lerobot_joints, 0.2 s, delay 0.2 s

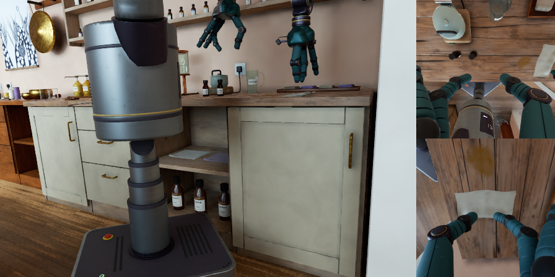R joints -17 65 1 71 -25 53 -7, 782 74 989, -1 1 -100, 75 66 0, 44, tips 0 -37 232, 37 164 206, 0 35 235, -37 164 206. L joints -40 23 -65 119 3 42 112, 522 380 1179, 0 0 -100, 70 -71 0, 80, tips 0 55 232, 37 -164 206, 0 -53 235, -37 -164 207. Torso joints 241. Camera -14 -1203 992, 24 95 -20, 97 -25 -5
{"right_j1.pos": -16.7, "right_j2.pos": 65.3, "right_j3.pos": 1.3, "right_j4.pos": 71.4, "right_j5.pos": -25.3, "right_j6.pos": 52.6, "right_j7.pos": -6.8, "right_grip.pos": 22, "right_thumb_x.pos": 0.0, "right_thumb_y.pos": -37.4, "right_thumb_z.pos": 231.7, "right_index_x.pos": 36.8, "right_index_y.pos": 164.5, "right_index_z.pos": 206.5, "right_middle_x.pos": 0.0, "right_middle_y.pos": 34.9, "right_middle_z.pos": 234.8, "right_ring_x.pos": -36.8, "right_ring_y.pos": 164.4, "right_ring_z.pos": 206.4, "left_j1.pos": -40.2, "left_j2.pos": 23.0, "left_j3.pos": -64.7, "left_j4.pos": 119.5, "left_j5.pos": 3.0, "left_j6.pos": 42.4, "left_j7.pos": 111.5, "left_grip.pos": 40, "left_thumb_x.pos": 0.0, "left_thumb_y.pos": 55.2, "left_thumb_z.pos": 231.9, "left_index_x.pos": 36.8, "left_index_y.pos": -164.4, "left_index_z.pos": 206.4, "left_middle_x.pos": 0.0, "left_middle_y.pos": -53.1, "left_middle_z.pos": 234.9, "left_ring_x.pos": -36.8, "left_ring_y.pos": -164.2, "left_ring_z.pos": 206.5, "t1.pos": 240.9}

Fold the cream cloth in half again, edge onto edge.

{"right_j1.pos": -16.8, "right_j2.pos": 68.4, "right_j3.pos": 0.2, "right_j4.pos": 70.6, "right_j5.pos": -25.5, "right_j6.pos": 50.5, "right_j7.pos": -5.2, "right_grip.pos": 22, "right_thumb_x.pos": 0.0, "right_thumb_y.pos": -37.3, "right_thumb_z.pos": 231.6, "right_index_x.pos": 36.9, "right_index_y.pos": 164.5, "right_index_z.pos": 206.6, "right_middle_x.pos": 0.0, "right_middle_y.pos": 34.2, "right_middle_z.pos": 234.7, "right_ring_x.pos": -36.9, "right_ring_y.pos": 164.6, "right_ring_z.pos": 206.3, "left_j1.pos": -40.3, "left_j2.pos": 22.9, "left_j3.pos": -64.7, "left_j4.pos": 119.5, "left_j5.pos": 2.9, "left_j6.pos": 42.4, "left_j7.pos": 111.6, "left_grip.pos": 40, "left_thumb_x.pos": 0.0, "left_thumb_y.pos": 55.6, "left_thumb_z.pos": 231.9, "left_index_x.pos": 36.9, "left_index_y.pos": -164.4, "left_index_z.pos": 206.4, "left_middle_x.pos": 0.0, "left_middle_y.pos": -53.2, "left_middle_z.pos": 234.9, "left_ring_x.pos": -36.9, "left_ring_y.pos": -164.2, "left_ring_z.pos": 206.5, "t1.pos": 240.9}
